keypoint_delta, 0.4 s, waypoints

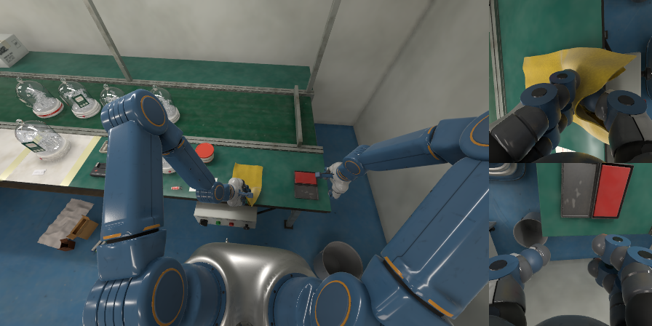R 335 674 356, 2 98 17, 10 -17 98, 40, tips 0 -32 116, 15 30 118, -15 31 118. L -1 744 358, 50 78 38, -8 48 -87, 0, tips 0 17 114, 17 0 115, -16 -2 116. Camera 848, 0 83 56, 100 0 0

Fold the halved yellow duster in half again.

R500500500500501496500499504t500500500i500500500m500500500 L505461546491518428492531433t500494497i499502499m501506496
